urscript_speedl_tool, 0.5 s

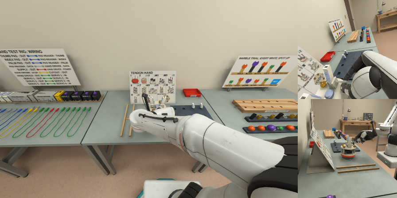R 100 497 505, 1 62 78, 100 0 -2, 0, tips 22 51 176, 23 80 178, 9 64 89, -14 61 79, -31 60 72. Base. Camera 620, 0 62 78, 100 0 0

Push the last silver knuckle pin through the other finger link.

speedl(in_tool([0.003, -0.002, 0.003, -0.01, -0.03, 0.02]), a=5)
rq_move(255)
set_thumb([0.000, 0.000, 0.000])
set_index([0.000, 0.000, 0.000])
set_middle([0.000, 0.000, 0.000])
set_ring([0.000, 0.000, 0.000])
set_little([0.000, 0.000, 0.000])
set_base([0.000, 0.000, 0.000])
